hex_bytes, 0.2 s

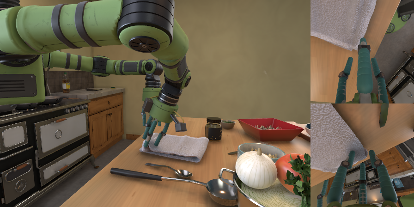R -19 222 641, -37 91 17, -34 3 -94, 40. L -15 208 801, -4 99 -13, -87 -10 -48, 59. Camera 271, 0 15 99, 100 0 0

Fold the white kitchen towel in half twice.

7F48097CE8107FF8048DC8127F88078008FB7295CD
